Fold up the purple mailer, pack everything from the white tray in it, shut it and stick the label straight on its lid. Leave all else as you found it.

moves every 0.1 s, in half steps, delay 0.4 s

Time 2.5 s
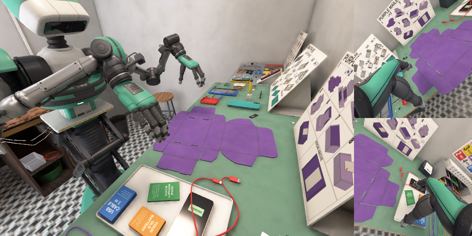C530 R477561342500600500582500442096t515488623i521606624m504606625r487607622l472604602e388539312 L512562442500600500418500558096t515512623i521394624m504394625r487393622l472396602e455567510

hold
Lm500502500
Li498500500m500519499r500511501l500502501
Li496500500m500544485r500542494l502524507
Li495500500m502554462r502563467l506554496
Lm502539457r503549448l507560468
Li498500500m502516471l504536455
Ll501509466
Lm500501494l500499488
Lm500500495r500499495l501500495
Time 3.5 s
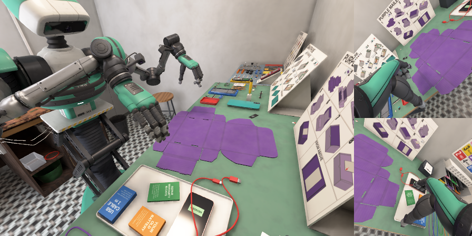C530 R478561342500600500582500442096t515488623i521606624m504606625r487607622l472604602e388539312 L512562442500600500418500558080t515512623i517394624m504441607r488440612l475426609e455567510

Rm500498500 Ll501499497
Ri498500500m500481499r500489501l500498501 Ll500499497
Ri496500500m500456485r500458494l502476507
Ri495500500m502446462r502437467l506446496
Rm502461457r503452448l507440467
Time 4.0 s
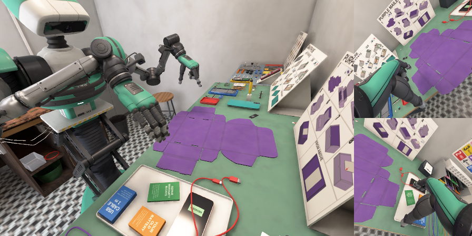C530 R478561342500600500582500442096t515488623i521606624m504606625r487607622l472604602e388539312 L512562442500600500418500558072t515512623i515394624m506457575r490461569l479462562e455567510

Ri498500500m502484471l505464455
Rl501491466
Rm500499494l500501485
Rm500500495r500500498l500501496
Rr500500496l500501498 B501503506
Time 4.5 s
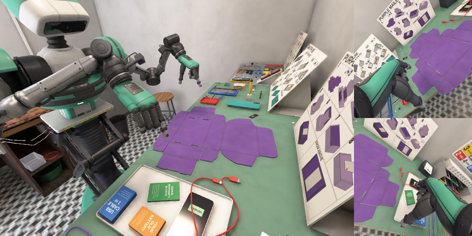C530 R478561342500600500582500442073t515488623i516604624m506547590r489542589l477547596e388539312 L512562442500600500418500558072t515512623i515394624m506457574r490460566l478461560e455567510

Rr500501497 B504512520
Rr500500498 L502500502 B507523539
Rr500500499 B510533554
B511538563
B512539564
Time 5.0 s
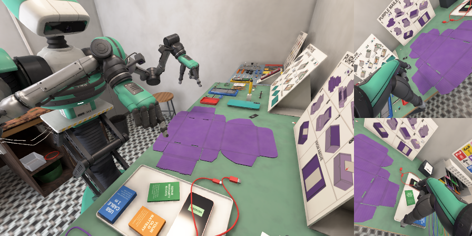C530 R478561343500600500582500442072t515488623i515606624m506543574r490540569l479539561e389539313 L512562443500600500418500558072t515512623i515394624m506457574r490460566l478461560e454567510

B510534558
B508526544
B504514524
hold
hold
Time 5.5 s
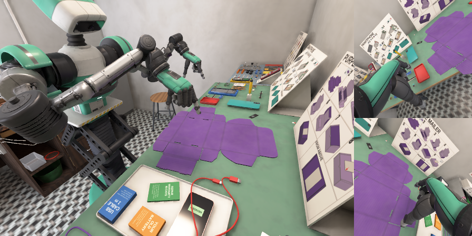C530 R504562374500600500591500458072t515488623i515606624m506543574r490540566l478539560e422539328 L520563479500600500409500542072t515512623i515394624m506457574r490460566l478461560e451567534

hold
hold
hold
hold
hold
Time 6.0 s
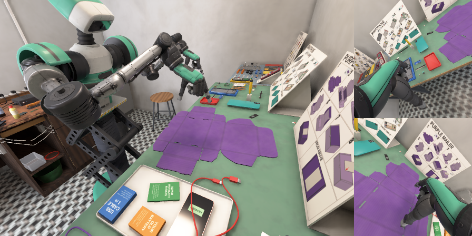C530 R513561389500600500594500465072t515488623i515606624m506543574r490540566l478539560e435539337 L520562495500600500406500534072t515512623i515394624m506457574r490460566l478461560e447567544

hold
hold
hold
Rt500504501i500497501 L517516464498524500500t500496501i500503501
Rt500509502i500491502 L532532424496548497500t500491502i500509502
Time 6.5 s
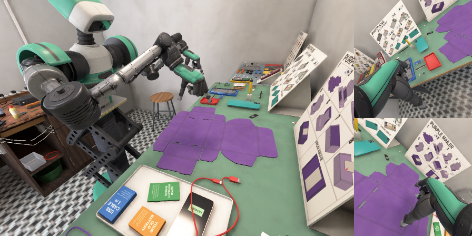C530 R513561389500600500594500465072t515488623i515606624m506543574r490540566l478539560e435539337 L520562495500600500406500535072t515512623i515394624m506457574r490460566l478461560e447567545

Rt500511501i500489501 L544542397494562497500t500489501i500511501
Rt500511500i500488499 L547544393492564497500t500488500i500512499e553500465
Rt500510495i500489492 L547544393493564495500t500490495i500511492e559510447
Rt500510490i500488485 L547544393493564495500t500490490i500512485e564518432
Rt501512483i501490484 L542544397493564495500t501489484i501510485
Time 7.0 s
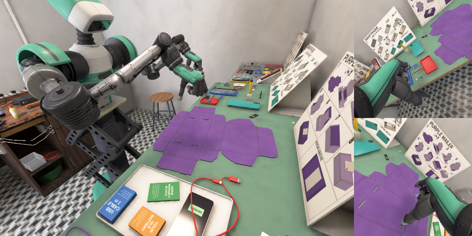C530 R513561389500600500594500465065t515492624i515601625m506543574r490540566l478539560e435539337 L523565488500600499413500549065t515508624i515399625m506457574r490460566l478461560e450566544

Rt500506489i500497492 L540544400492564497500t500494489i500503492
Rt500504493i500499497 L537542402490562497500t500496492i500502496
Rt499502500i500498500r500500499l501500499 L537542404491562495500t499497499i500502500
Rt500501498i500499499l501500500 L537544406493564495500t500499498i500501499
Rt500503499i500497499l500500499 L536546410493564495500
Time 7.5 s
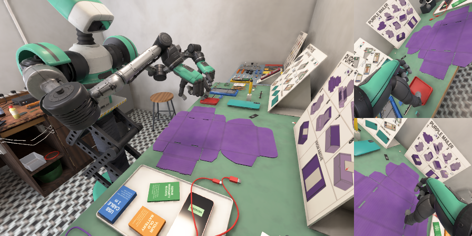C530 R513562389500600500594500465035t516512614i516579611m506543574r490540566l478539560e435539337 L535577462500600494451505587035t516488615i516421611m506457574r490460566l478461560e465568530

Rt501506498i501494498m500500497r500500497l500500497 L533542416495560495500t500500499
Rt500500499i500501500m500500501r500500501l500499500 L532536424495554495500
Rt500498500m500500501r500500501l500500501 L522522444496540497500
Rl500500502 L510510473
hold
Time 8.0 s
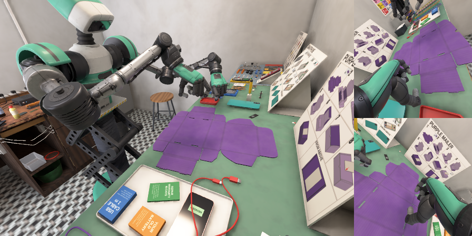C530 R513561389500600500594500465029t516516607i516577608m506543574r490540566l479539559e435539337 L544588438497599489503511599030t516484607i516423608m506457574r490460566l478461560e480566506

hold
hold
hold
R500500500502500500500
R497504506506500503500
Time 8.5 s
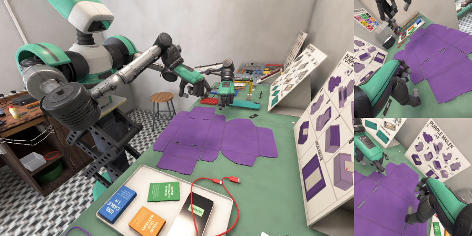C530 R513562389500600500594500465029t516517607i516578607m506543574r490540566l479539560e435539337 L549593427495599487531514594030t516484607i516422607m506457574r490460566l478461560e487556488

R494506511510502503500
R494510517515502506500e498502498
R491514523521504507500e496500497
R488516529527506510500e495502495
R485516534533508512500e494508497
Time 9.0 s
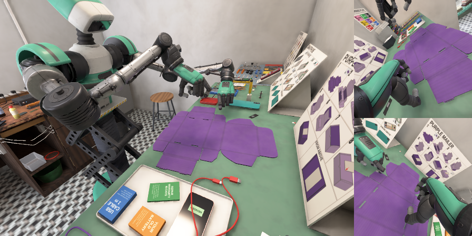C530 R513562389499600502594501465029t516517607i516578607m506543574r490540566l479539560e435539337 L549593427495599487531514594030t516484607i516422607m506457574r490460566l478461560e487557488

R481516540538508515500e494510497
R480512546542510518500e493510495
R477510551547514522500e493510495
R474506555553518527500e493512495
R472498557557520530500e491512495
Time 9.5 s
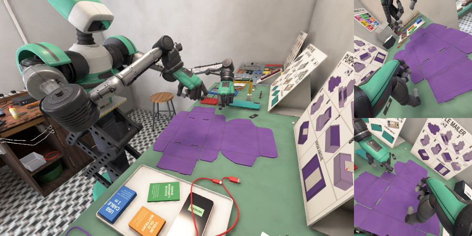C530 R510565396493598521592515463029t516517607i516578607m506543574r490540566l479539560e434540336 L549593427495599487531514594030t516484607i516422607m506457574r490460566l478461560e487557488

R470488559560522534500e491514495
R470478559563526541500e489514494
R472468557568530547500e489516494
R479456552570532554500e487516494
R484448546571534560500e487518494
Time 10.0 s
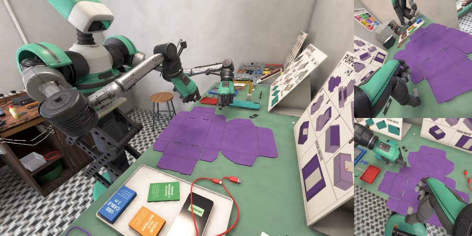C530 R504567411480577560581548465029t516517607i516578607m506543574r490540566l479539560e432543335 L549593427495599487531514594030t516484607i516422607m506457574r490460566l478461560e487557488

R491436537572534566500e487518494
R499428524575536573500e485518494
R509422509576536581500e483518494
R519418494575534587500e483518494
R531420480576530593500e485520494
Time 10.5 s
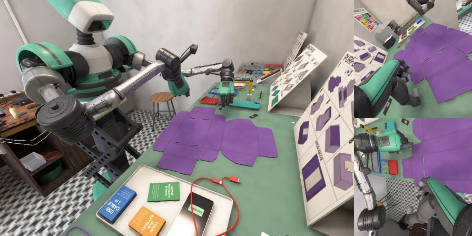C530 R498556426480522596544589488029t516517607i516578607m506543574r490540566l479539560e430547334 L549593427495599487531514594030t516484607i516422607m506457574r490460566l478461560e487557488

R543426465578528597500e483522494
R557434451582526600500e482520496
R569444437583524602500e482520498
R583458420587522604500e486520500
R599482408589524607500e490522503
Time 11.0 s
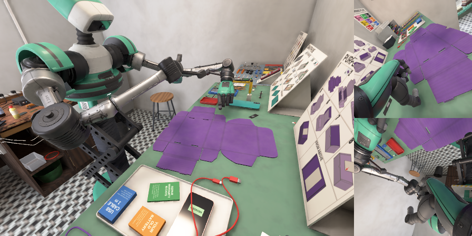C530 R502534427519459589481587545029t516517607i516578607m506543574r490540566l479539560e426551332 L549593427495599487531514594030t516484607i516422607m506457574r490460566l478461560e487557488

R619510397590530609500e495520507
R631546396586536610500e504518513
R630578404575542605500e514514518
R616600421556546594500e523510523
R597606438535546583500
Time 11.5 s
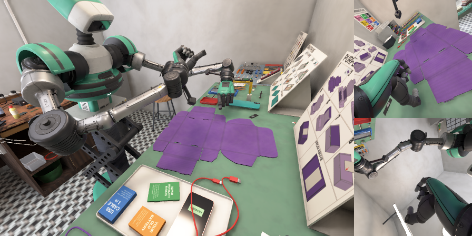C530 R523522409579456543452500588029t516517607i516578607m506543574r490540566l479539560e422555331 L549593427495599487531514594030t516484607i516422607m506457574r490460566l478461560e487557488

R577602452517544573500
R558592459501542567500e540490532
R542580457490540561500e540488534
R527572451482536560500e538480533
R510562439476534557500e535472527
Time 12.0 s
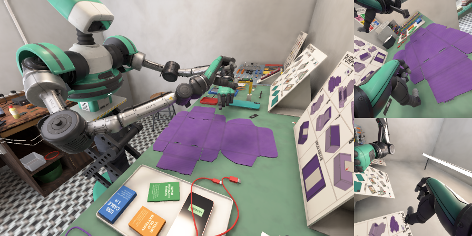C530 R554543386597523502515433573029t516517607i516578607m506543574r490540566l479539560e427556336 L549593427495599487531514594030t516484607i516422607m506457574r490460566l478461560e487557488

R489558430474526559500e528474520
R466562421479518564500e519480513
R446564422489506567500e509484505
R427564430501494567500e501490496
R419558445512484560500e493496491
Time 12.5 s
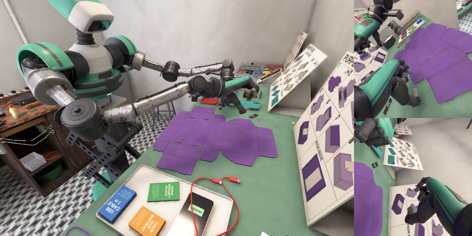C530 R563565372567567469567461563029t516517607i516578607m506543574r490540566l479539560e436551343 L549593427495599487531514594030t516484607i516422607m506457574r490460566l478461560e487557488

R418548461519476551500e490500487
R425534474525472540500e490502487
R432522483528470530500
R439510488529472522500
R444504493530472516500
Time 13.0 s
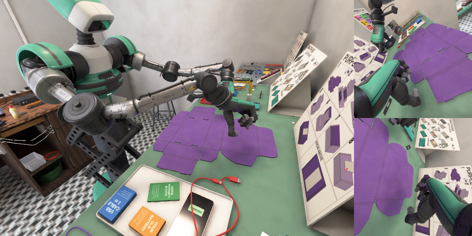C530 R547582354524590463577506564029t516517607i516578607m506543574r490540566l479539560e437549343 L549593427495599487531514594030t516484607i516422607m506457574r490460566l478461560e487557488

R452498494529474510500
R460494495527476506500
R466494496524478501500
R472492496520482501500
R476492497516486500500
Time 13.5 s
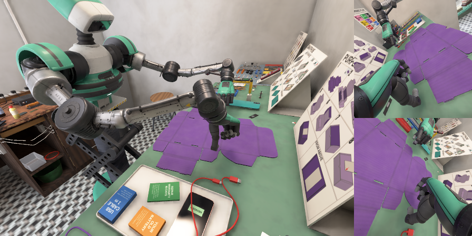C530 R530588351506599488557506582029t516517607i516578607m506543574r490540566l479539560e434550340 L549593427495599487531514594030t516484607i516422607m506457574r490460566l478461560e487557488

R482490500512490500500
R488494498508492499500e495496493
R494496499e497494496
R498498498502498500500
hold
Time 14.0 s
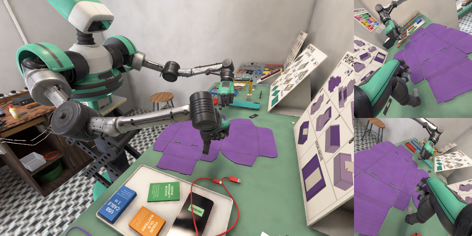C530 R522586351505600509541490591029t516517607i516578607m506543574r490540566l479539560e432551338 L549593427495599487531514594030t516484607i516422607m506457574r490460566l478461560e487557488

hold
hold
hold
R500542502 L498514502
R499580504 L498528502
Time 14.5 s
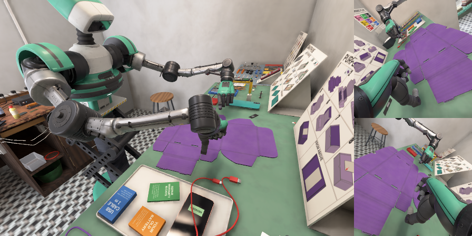C530 R520586351505599513537486592029t516517607i516578607m506543574r490540566l479539560e432550338 L549593427495599487531514594030t516484607i516422607m506457574r490460566l478461560e487557488

R499590506 L498528502
R503562506 L498516498
R504534513 L498510498
R508512519 L498510498
R507502523 L498510498
R509502525 L500512498
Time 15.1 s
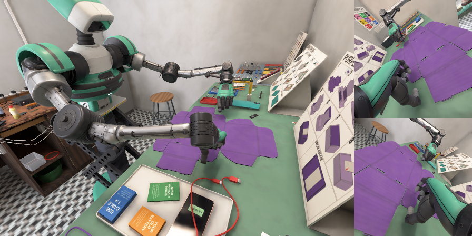C530 R520597351505599513537486592029t516517607i516578607m506543574r490540566l479539560e432555340 L549597427495599487530514594030t516484607i516422607m506457574r490460566l478461560e486558488

R509504525 L500512498
R509504525 L500510498
R504504517 L498506500
Rt499500500 L500504500
hold
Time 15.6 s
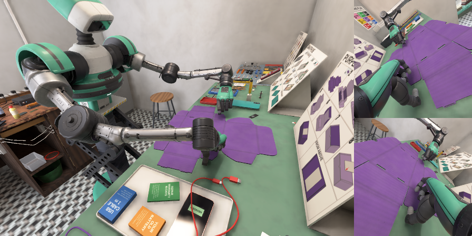C530 R522601355505599512537487592030t516516607i516578607m506543574r490540566l479539560e433556342 L548600426495599487531514594030t516484607i516422607m506457574r490460566l478461560e486559488

hold
R502504502t500500499
hold
Lt501501500
R501504504t500499500 L498502498
R503502508 L493502493
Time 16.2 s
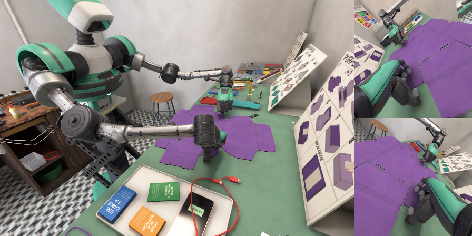C530 R523601358505599512537487592030t515516607i516578607m506543574r490540566l479539560e434556343 L548601426496599487531513594030t516484607i516422607m506457574r490460566l478461560e486559487

R505502511 L487502488
R504504513 L485504488
R503504510 L487504488498500500500
R503504510t500502499 Lt502498499
R503494510 L493496489498498502500
R504476513504498499500t500503499 L496478487498494502500t503496499
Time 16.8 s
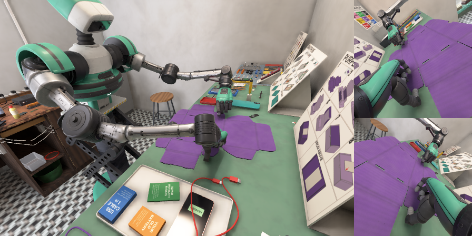C530 R524601359505599512537487592031t516515607i516578607m506543574r490540566l479539560e434556344 L547601425496599488531513594031t516485607i516422607m506457574r490460566l478461560e485560488

R506456519511500495500 L497456479490492503500
R508440527521504491500t499505498 L492438471477490507500t500494497
R513440542530508486500t499506497 L485438458468490510500t498493497
R519452555534508484500t499508496e490518501 L479450443464492509500t498492496
R524478564532510488500 L481476433469490508500t498494497
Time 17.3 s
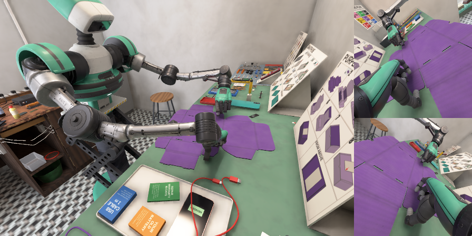C530 R524600360505599512537487592033t517513608i516578607m506543574r490540566l479539560e434556343 L546600424496599487529513595033t518487608i516422607m506457574r490460566l478461560e485562489

R528502562523514491500 L486500436475486507500
R527514552515522496500 L491512444485478504500t500501500
R523516539506532497500t500497501 L496514457492468503500t500503501
R515512524502538498500t500497501 L496512469496462499500t500503501
R510514515502540498500t500497501 L499516480498458500500t500504501
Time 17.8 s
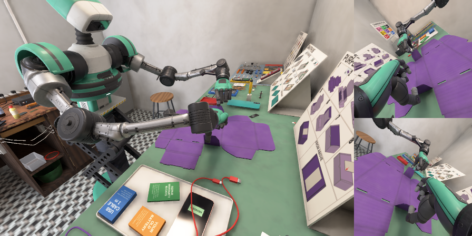C530 R527585369516593532540464584025t515521605i516578607m506543574r490540566l479539560e432558342 L543585414493593465520535591025t516479605i516422607m506457574r490460566l478461560e483565489

R511520511502542498500t501497500 L500520482498458500500
R513526510500542500500t501497500 L502526484500458500500t500503501
R513530512498542500500 L502530484502460500500
R512530516498540502500t500498500 L502532484502460500500
R504510501498530502500 L504512499504470501500
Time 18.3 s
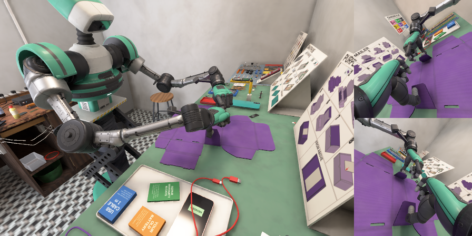C530 R533589378527591532560458568028t515518606i516578607m506543574r490540566l479539560e425567343 L542589404502591458495542591028t516482606i516422607m506457574r490460566l478461560e476575490

R492476469497512504500 L512478530506488501500t501500500
R475458448493496509500 L511458556512504502500
R456468452490484517500 L495468566517516506500
R433486473487478519500t499500500e477472461 L465486564519522507500t500499500
R412498492490476515500t500501500 L435496564517524506500
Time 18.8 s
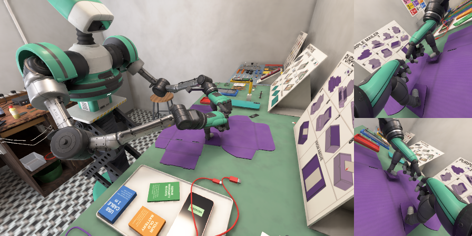C530 R536595380535592520580460545030t516516607i516578607m506543574r490540566l479539560e419572342 L543595401515592463465540584031t515485607i516422607m506457574r490460566l478461560e468582493

R396504506492474511500 L413504561514526504500
R392506510493470509500 L411506559512530504500
R396508506493464509500 L418510558510536501500
R405512503495460507500 L426512557510540501500
R409514500495458507500 L430512555510540501500
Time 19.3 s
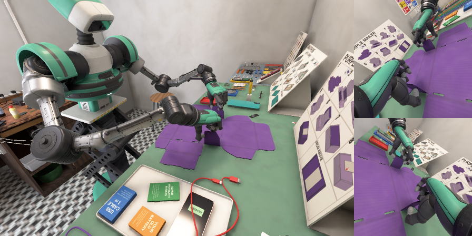C530 R523589371523596516578472557030t516516607i516578607m506543574r490540566l479539560e414566333 L539589416508596473473528592030t516484607i516422607m506457574r490460566l478461560e471578503

R412514496495460507500 L432508556510540503500
R412512494493460507500 L430508555508542503500
R412510496493460505500 L430512557508542501500
R428508498495466505500 L444512545506532501500
R462504501 L471506524504518503500
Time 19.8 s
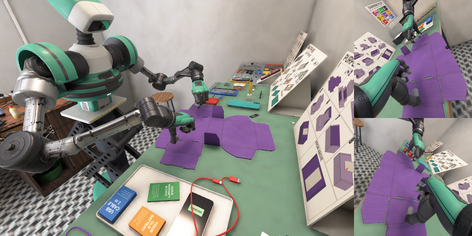C530 R498592372513598515559480578029t516517607i516578607m506543574r490540566l479539560e400565326 L518591431502598481501519598030t516484607i516422607m506457574r490460566l478461560e464579517

hold
R500500500
hold
R500502500500498500500 L498502500
R500518500500496500500 L492518499500498500500
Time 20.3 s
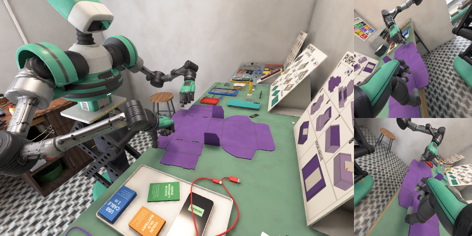C530 R479594371506599513536486592029t516517607i516578607m506543574r490540566l479539560e391562322 L504593442497599486528514595030t516484607i516422607m506457574r490460566l478461560e460577525

R500536500500496500500 L486536498500496500500
R502540502 L488540496500496500500
R501530506 L493530495
R504514517 L494516485
R507506525 L493506477
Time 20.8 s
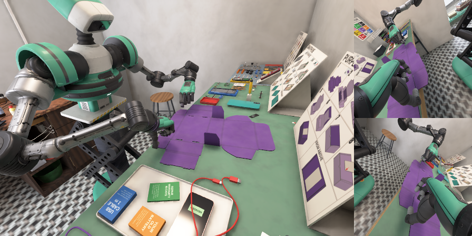C530 R479595371505599513534486593029t516517607i516578607m506543574r490540566l479539560e392563322 L504595442496599487528514595030t516484607i516422607m506457574r490460566l478461560e460577525

R505504521t500499500 L496500481
R504500515 L498498488
R502486512504500501500t499503499e504494497 L497484490498498500500
R504468513506502499500 L498464488494496501500t498496498
R507448521517506494500t499505498 L495446479483494504500t498494497
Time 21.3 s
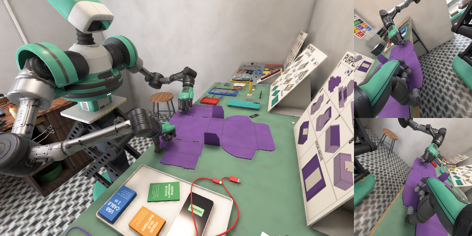C530 R480601373505599512534487593031t516515607i516578607m506543574r490540566l479539560e393565324 L502601440496599487527514595031t517485607i516422607m506457574r490460566l478461560e457579525

R512440534528508490500t499506497 L488438468473492506500
R516446549534508486500t499508496 L484446453466492510500t497492496
R520462559534508486500t499509496 L481464443464492509500
R525478554526514489500t500501499 L490478442471488506500
R521488553517518492500t500497501 L487488446481482504500t501503501
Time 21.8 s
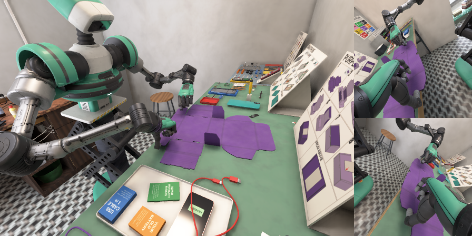C530 R481596375506599516536483592035t517511609i516578607m506543574r490540566l479539560e393564323 L502595438496599483524517596034t517488609i516422607m506457574r490460566l478461560e458579525

R518502545509528495500 L490502454490472501500
R516512530503536496500 L494514467496464499500
R516518518500540498500 L499518476498460500500
R513520512500540498500 L502518482500458500500
R513522510500542500500 L502522484500458500500
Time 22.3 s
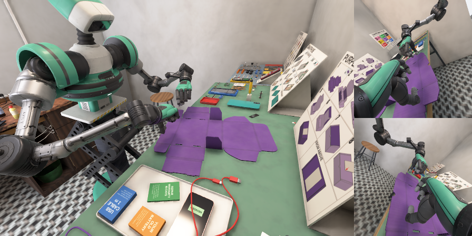C530 R487587388518591536542460581027t516518606i516578607m506543574r490540566l479539560e392568326 L498586424494591460513541590027t515481606i516422607m506457574r490460566l478461560e454585520

R513524510500542500500 L502526482502460498500
R510528513498540502500 L501530480502460498500
R509526511498538502500 L502526484502462500500
R498498484496524503500 L508498513506478501500e479512489
R486466456493504505500t500502500i500497500 L517468543508496501500
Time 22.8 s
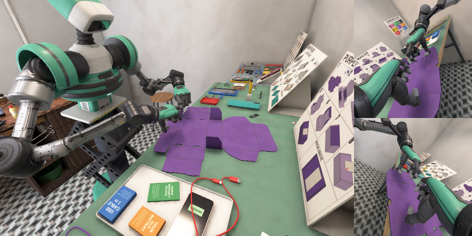C530 R491591393530591529566458563029t516516607i516578607m506543574r490540566l479539560e387570326 L499590418507591459482542589029t516483607i516422607m506457574r490460566l478461560e445589520

R479464445489486511500t501505500i501495500 L521464553514510504500
R480480455486476514500i501495500 L520480543517516506500
R482494469482470514500t501504500i501495500 L521492523515516506500
R484498484481466508500i500497500 L519496507510514503500
R485502492481466506500t500502500 L519498496506510503500
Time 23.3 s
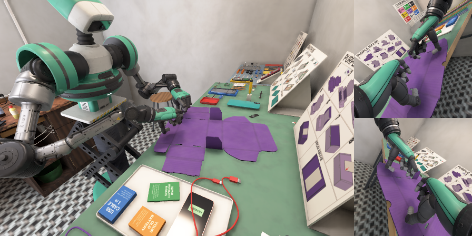C530 R491592390533592519579461547029t516517607i516577607m506543574r490540566l479539560e385572328 L501592419516592465462539584029t516483607i516422607m506457574r490460566l478461560e439592517

R485502494481466504500 L519496494504510503500
R485504494479466503500t500500499i501497499l500500499 L521496495502510502500
R487504494479466503500t500501500i500499500l501500500 L521496495502510500500
R487504494481466504500t500501499i500498499 L521496495504508501500
R487502494481466504500t500501500i499501501 L521496493504510499500t500498500i500503500
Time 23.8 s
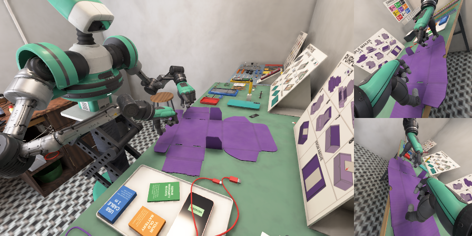C530 R486590383522597512568476570019t517523607i517570608m506543574r490540566l479539560e387563322 L505589425509596473471528592029t516483607i516422607m506457574r490460566l478461560e450587519

R487502494481468504500 L522498487504512497500t501495500i501505500
R486504496484472502500t500499501 L519502480503516490500
R490502497490480503500t500499500i500501500 L512508471504518484500t501496500i501505500
R494500497494490501500 L506512467503518478500i500505500
L503516462503520476500i500505500
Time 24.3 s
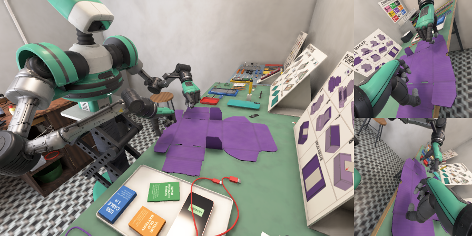C530 R483591381518598501544491589017t517524606i517569607m506543574r490540566l479539560e393562322 L511589423506597475479525594029t516483607i516423607m506457574r490460566l478461560e457585516

L503516462501520474500t500499500i500505500
L503516462501520474500t500497500i500505500
L503518464501520474500t501496500i501505500
L502520468503518476500t501496500i501505500
L502524472503516478500t501496500i501505500
